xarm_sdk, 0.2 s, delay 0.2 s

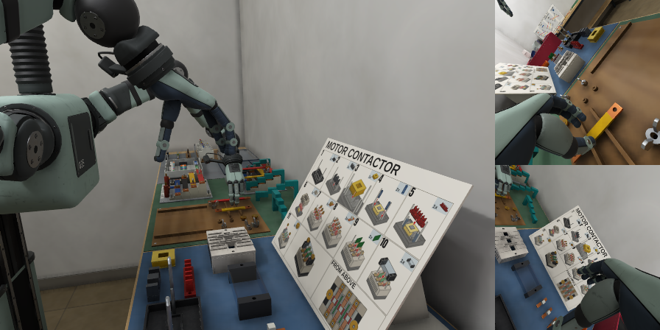R 369 -295 304, -1 0 -100, 95 30 0, 81, tips 13 -10 103, 18 89 104, 3 90 105, -11 90 102. L 481 223 40, 1 -4 -100, -2 100 -4, 23, tips 12 -21 105, 20 -57 105, 5 -57 105, -9 -33 55. Base. Camera 367 -780 394, 16 96 -23, 98 -17 -4
right.set_servo_cartesian([368.6, -294.6, 303.9, -179.7, -0.2, 107.5])
right.set_gripper_position(850)
right.move_thumb(12.5, -10.4, 103.3)
right.move_index(17.8, 89.0, 104.3)
right.move_middle(3.3, 89.6, 105.3)
right.move_ring(-10.6, 89.9, 102.2)
left.set_servo_cartesian([481.1, 222.9, 40.1, -177.5, 0.3, -179.0])
left.set_gripper_position(245)
left.move_thumb(12.0, -21.5, 104.9)
left.move_index(19.8, -57.3, 105.0)
left.move_middle(5.2, -57.4, 105.2)
left.move_ring(-8.7, -33.5, 55.1)
base.move(0.0, 0.0, 0.0)

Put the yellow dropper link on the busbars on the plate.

right.set_servo_cartesian([368.7, -294.7, 303.8, -179.8, -0.2, 107.5])
left.set_servo_cartesian([481.5, 224.2, 21.1, -177.5, 0.3, -179.0])
left.move_thumb(12.1, -21.3, 104.9)
left.move_middle(5.2, -58.0, 105.3)
left.move_ring(-8.7, -33.5, 55.2)
